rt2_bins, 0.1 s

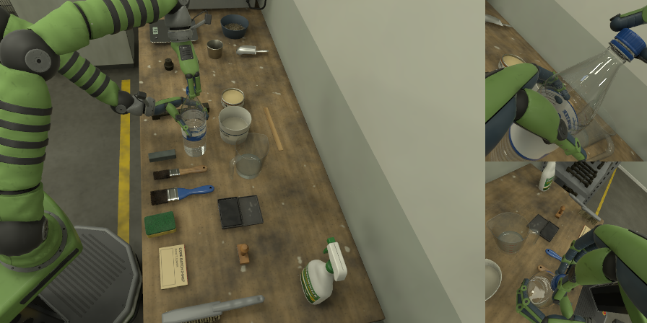R 647 -286 322, 10 11 -99, -64 -76 -15, 27, tips 15 20 147, 23 62 144, 6 63 143. L 633 -308 174, 3 -94 -34, -100 -3 -1, 83, tips 14 7 147, 23 -90 144, 6 -92 145. Camera 88 -789 1002, 51 26 -82, 56 -83 8

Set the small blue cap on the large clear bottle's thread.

0 128 128 128 128 128 128 195 128 126 128 128 130 128 128 130 128 128 128 128 128 128 128 108 128 128 128 128 128 128 128 128 128
